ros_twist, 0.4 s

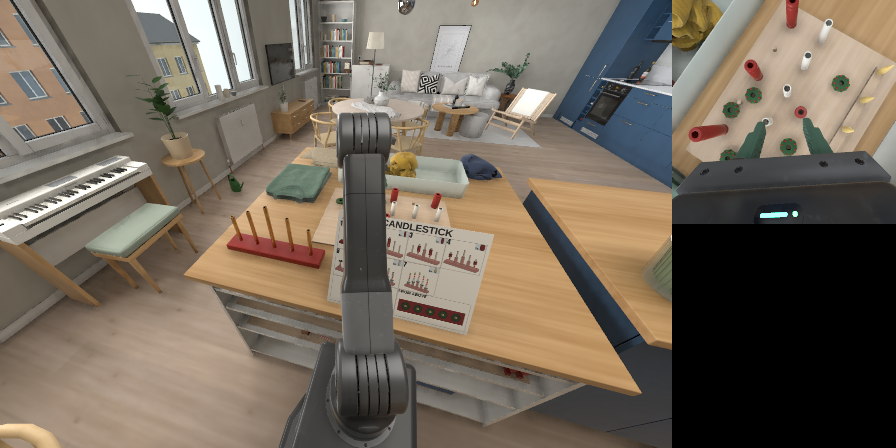R 755 54 205, 25 -32 -91, -79 -62 0, 53. Base. Head 15 40. Camera -85 22 666, 74 19 -65, 25 -97 0

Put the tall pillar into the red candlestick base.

twist: {linear: {x: 0.149, y: 0.122, z: -0.057}, angular: {x: -0.10, y: -0.09, z: 0.71}}
gripper: {position: 0.053}
cmd_vel: {linear: {x: 0.000, y: 0.000}, angular: {z: 0.000}}
head: {pan: 0.00, tilt: 0.00}
